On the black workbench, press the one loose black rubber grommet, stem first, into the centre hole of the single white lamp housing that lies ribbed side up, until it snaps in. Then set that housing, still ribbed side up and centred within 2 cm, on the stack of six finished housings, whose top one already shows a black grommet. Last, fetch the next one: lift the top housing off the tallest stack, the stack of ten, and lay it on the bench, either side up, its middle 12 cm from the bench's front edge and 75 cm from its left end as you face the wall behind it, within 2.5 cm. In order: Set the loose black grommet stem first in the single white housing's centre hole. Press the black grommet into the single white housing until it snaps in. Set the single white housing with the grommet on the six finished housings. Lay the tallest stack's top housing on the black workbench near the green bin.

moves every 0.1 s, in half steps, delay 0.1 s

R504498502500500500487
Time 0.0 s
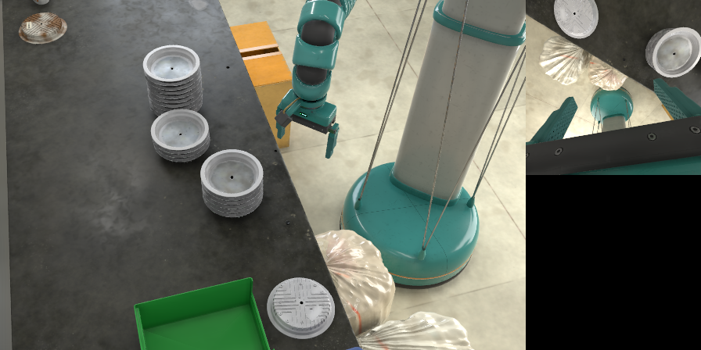C550 R531754490500600500413500549110e544697543

R505504485494498503500
R504518459488496505465
R505530435483492508500
R507540413475490513460
R506544403471490513473
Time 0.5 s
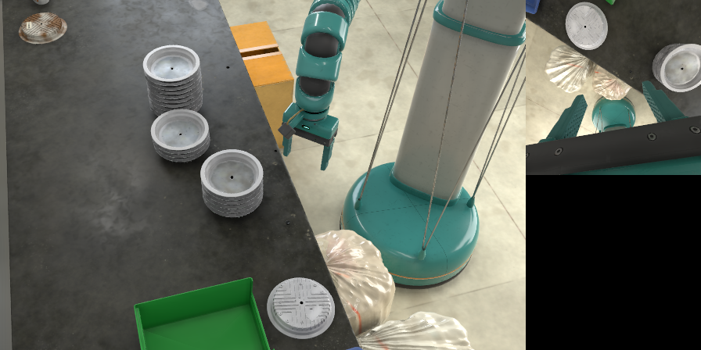C550 R531761477495599488411501545062e547699538

R508544401469490513469
R508546401469490515500
R508544399467488515478e523562470
R506542401467488513500
R508544405469490513489
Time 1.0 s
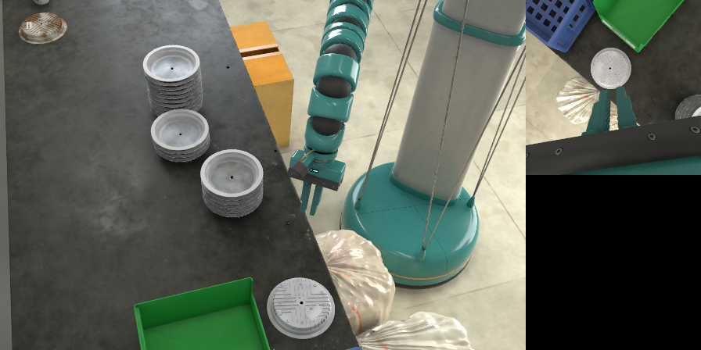C550 R532772453488593465407501536010e552707531

R506534419473492513500
R506522441479494510500
R505510465485496508500
R504506483
hold
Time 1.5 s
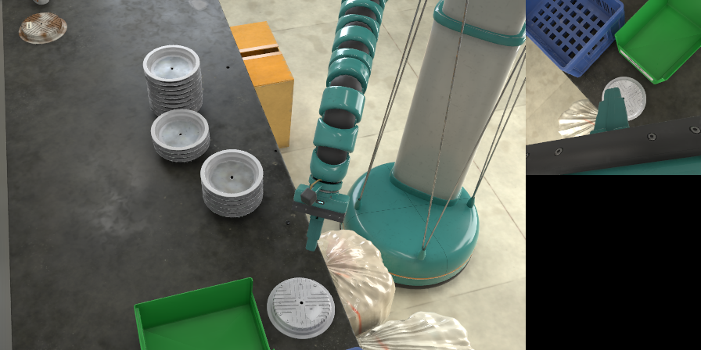C550 R533779437484584449405500530000e557716524

hold
hold
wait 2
R504498502
R506496503
hold
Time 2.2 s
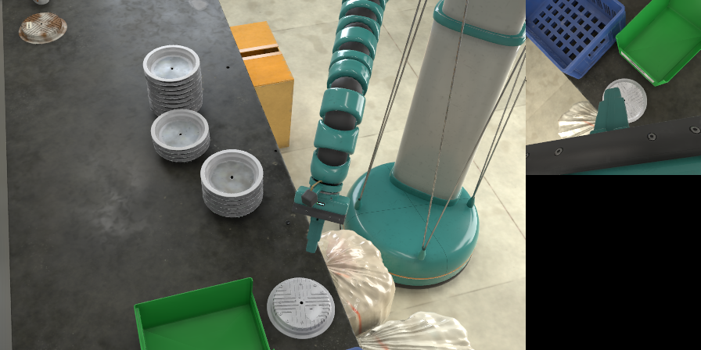C550 R533779436483584448405500530000e557717524

hold
hold
hold
R504504502e500510498
R504514502e498518498
R502526502e498528498
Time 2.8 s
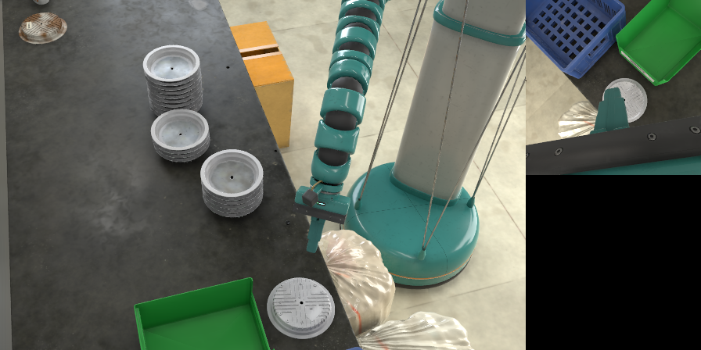C550 R534780436483584448405500530000e557717524

R502534500e498538496
R502542502e500546498
R504550502e500550498
R502552502e500552498
R504548500e500552496
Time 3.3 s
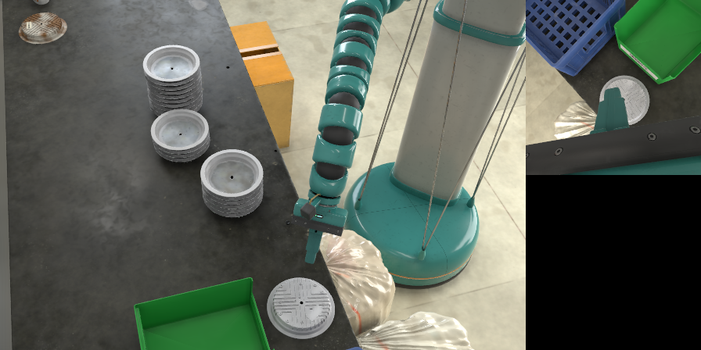C550 R534792436483584448405500530000e557728524

R502542502e500548498
R502538502e500544498
R502540502e500546498
R504544502e500548498
R502544502e500548498
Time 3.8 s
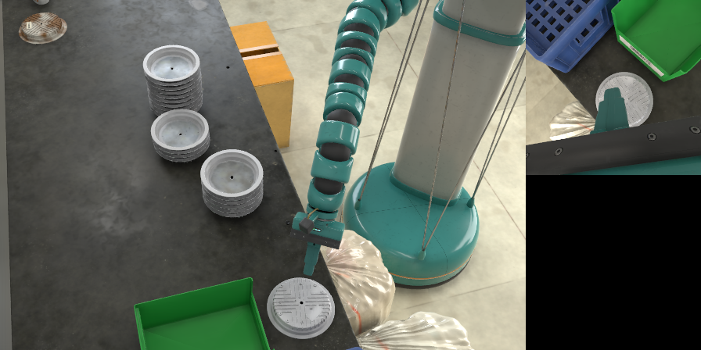C550 R534806436483584448405500530000e558743524

R502544502e500548498
R504544502e500548498
R504538502e502542498
R502536502e500542498
R502536502e500540498
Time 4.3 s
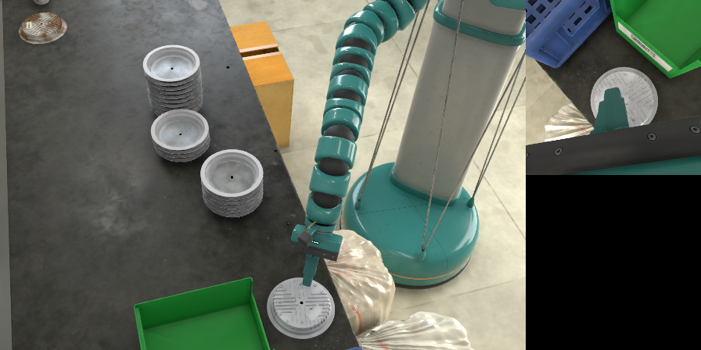C550 R534817436483584448405500530000e558754524

R502534500e500538496
R504534500e502538496
R502538502e498544500
R502540502e498546500
R502536502e498544500
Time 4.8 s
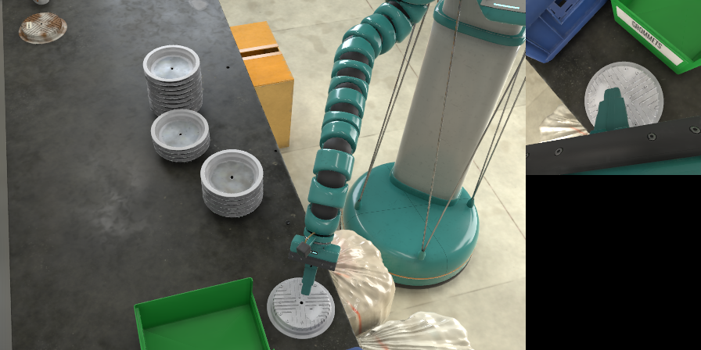C550 R533827436483584448405500530000e557762524

R504526502
R502516502e500524498
Re500514498
hold
hold
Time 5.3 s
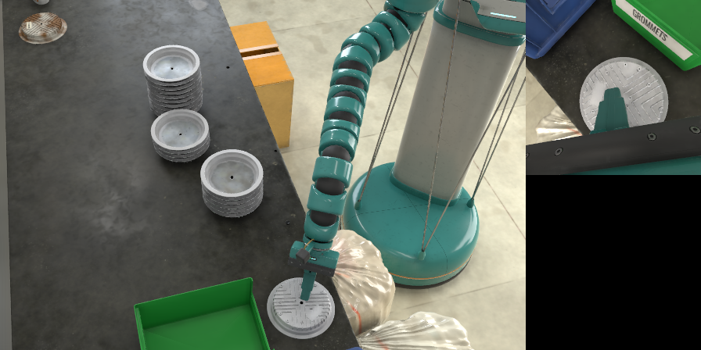C550 R534832437483584448405500530000e557770524

hold
hold
R477504506498506500500
R445508512496512502500
R419514518496518502500
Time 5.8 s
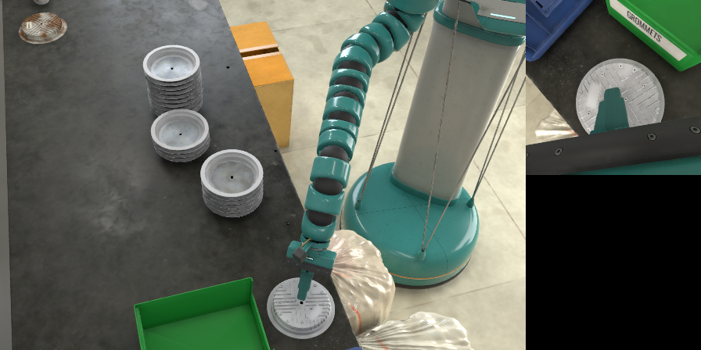C550 R530833437482583448406500533000e557770524

R410516521494520503500
R420522520494518503500
R441530516496514502500
R471540507498508502500
R492540503
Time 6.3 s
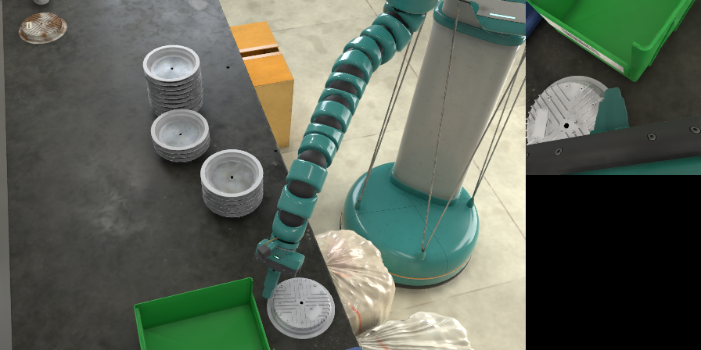C550 R510840442473581448412500547000e549775525

R502524500
hold
R504498502
hold
hold
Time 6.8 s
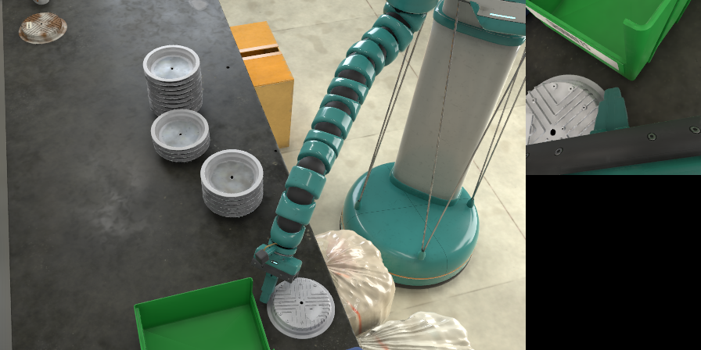C550 R509845441472581448412500547000e550780525

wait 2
R524498498
R544498494
R555498490
R557498490e523490492
R553496491e523488492
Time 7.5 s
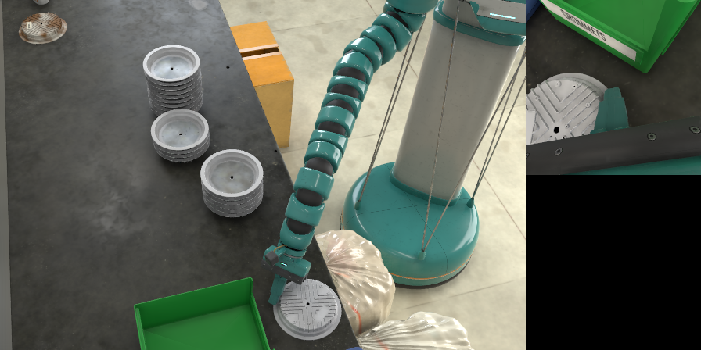C550 R518845440472581448412500547000e554778524

R543496492e521490490
R526498497
hold
hold
hold
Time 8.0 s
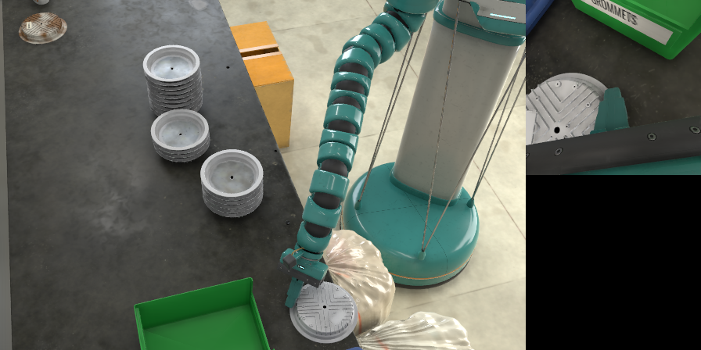C550 R525845438472581448412500547000e557776523

hold
hold
R502496500
hold
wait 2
R502474502
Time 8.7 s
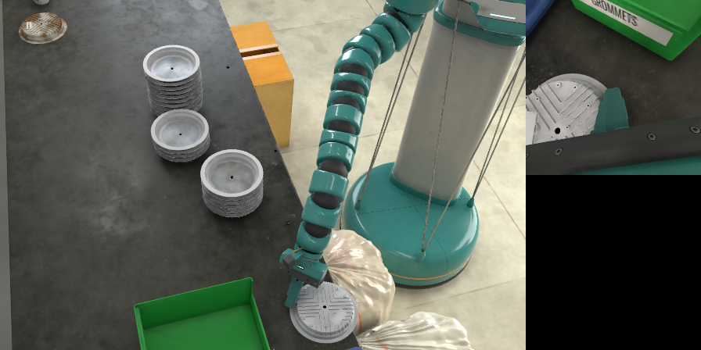C550 R525844438472581448412500547000e557776523

R502450504500500500514
R502448522500502500506
R502462544502502500508
R501478564504504498500
R502490574506504495500
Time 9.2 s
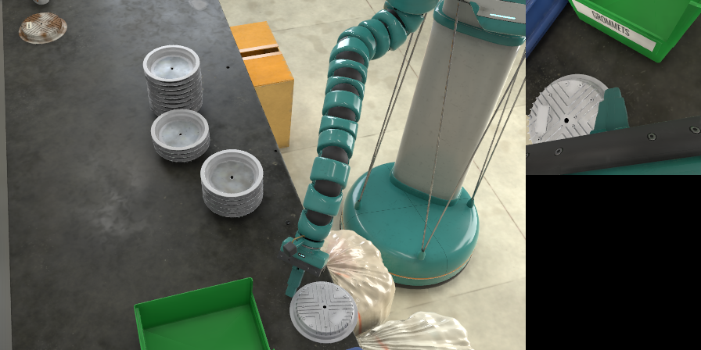C550 R525836443472581449412500548000e556766528

R510496561504500498510
R523492524502494500500
R526490499500492500500
R512490501500498500500
R488498521502506498500
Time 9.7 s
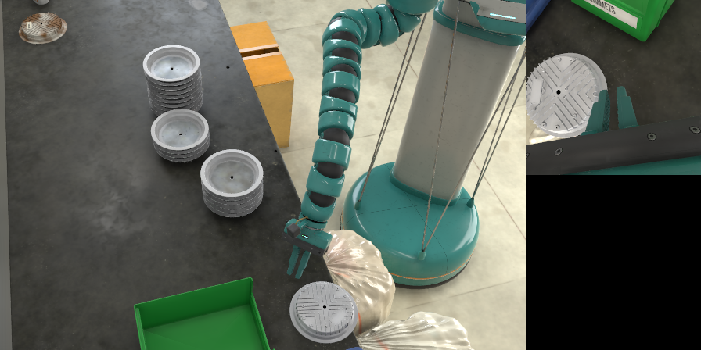C550 R528834454473582450411499547012e557761537

R479506534502508496500
R489506527502506498500
R498500516
R505502514e500494496
R504500516e494502503
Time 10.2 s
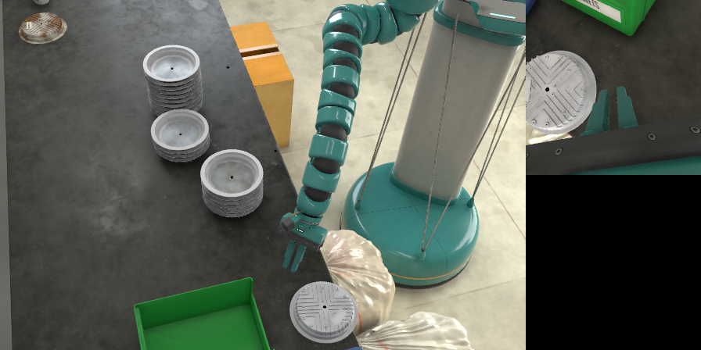C550 R525835459472584453414500551012e556757539

R503498514e492508503
R503494514e494504503
R506494516e494504503
R506496518496502502500e467598532
R506498519496502502500e467590530
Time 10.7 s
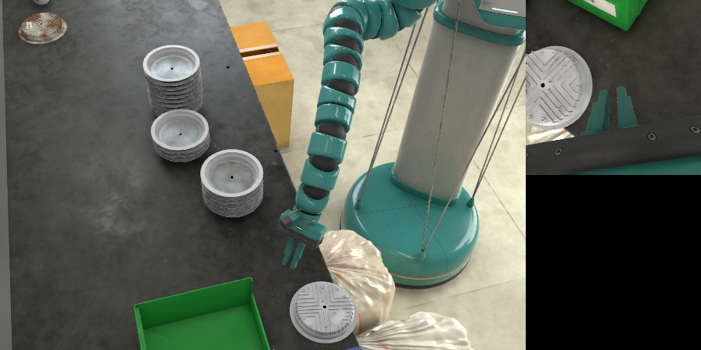C550 R525835462474585455414500551012e556755539

R506500521e465608534
R505498528e472652541
R505498532e488508505
R506498538e490496503
R505498532494502505504e494492501
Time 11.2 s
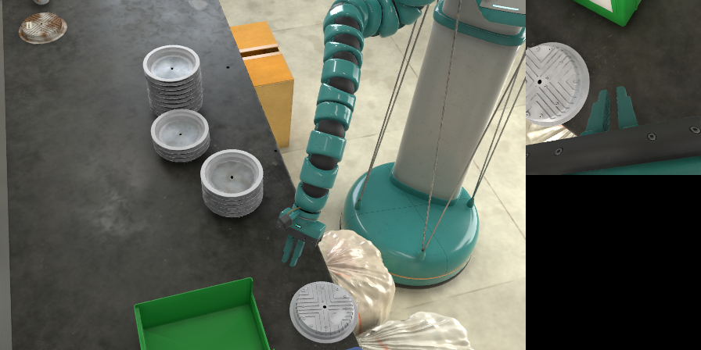C550 R525835465475587457414500551012e555752540

R508498543492502505500e492492501
R509496567494504505500e481496510
R508494598496506502509e470496519
R508490634496506502500e455490529
R512494674496508502504e442488540
